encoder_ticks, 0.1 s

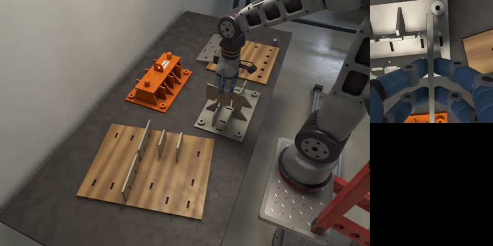R joints 16 -3 129 1 54 -101, 624 -92 195, 0 1 -100, 9 100 1, 0, tips 18 -8 146, 18 8 146, -18 8 146, -18 -8 146. Torso joints 380. Base. Camera 468 618 840, 26 -60 -75, -92 -40 0
2228,2012,3518,2054,2661,896,0,18,-8,146,18,8,146,-18,8,146,-18,-8,146,380,0,0,2048

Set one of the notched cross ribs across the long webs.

2264,2036,3543,2044,2613,815,0,18,13,134,18,-22,127,-18,-25,125,-18,24,126,380,0,0,2048
